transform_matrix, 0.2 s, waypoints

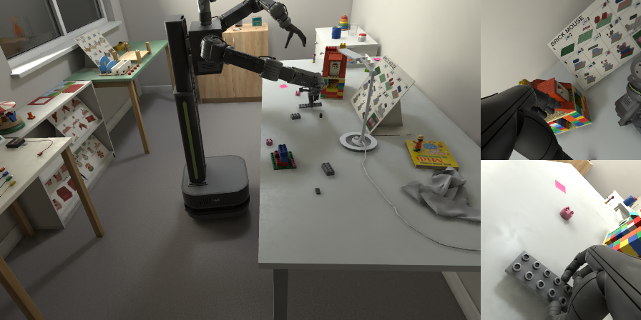R 591 -158 760, 0 0 -100, 17 99 0, 16, tips 14 19 91, 14 58 92, 5 37 54, -8 33 49, -18 34 44. L 516 -58 1071, 0 0 -100, -100 0 0, 81, tips 13 10 103, 18 -89 104, 3 -90 105, -11 -90 102, -24 -88 86. Base. Camera 104 -1810 1527, 4 84 -55, 99 -8 -6
right matrix: -0.986 0.169 0.001 0.591 0.169 0.986 -0.003 -0.158 -0.002 -0.003 -1.000 0.760; gripper: 0.016; thumb: 0.014 0.019 0.091; index: 0.014 0.058 0.092; middle: 0.005 0.037 0.054; ring: -0.008 0.033 0.049; little: -0.018 0.034 0.044
left matrix: 0.001 -1.000 -0.002 0.516 -1.000 -0.001 0.002 -0.058 -0.002 0.002 -1.000 1.071; gripper: 0.081; thumb: 0.013 0.010 0.103; index: 0.018 -0.089 0.104; middle: 0.003 -0.090 0.105; ring: -0.011 -0.090 0.102; little: -0.024 -0.088 0.086
base: 0.000 0.000 0.000

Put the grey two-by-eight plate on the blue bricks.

right matrix: -0.986 0.169 -0.001 0.591 0.169 0.986 -0.002 -0.158 0.001 -0.002 -1.000 0.777; gripper: 0.001; thumb: 0.014 0.023 0.089; index: 0.015 0.053 0.090; ring: -0.008 0.034 0.049; little: -0.018 0.034 0.043
left matrix: 0.001 -1.000 -0.002 0.516 -1.000 -0.001 0.001 -0.058 -0.001 0.002 -1.000 1.071
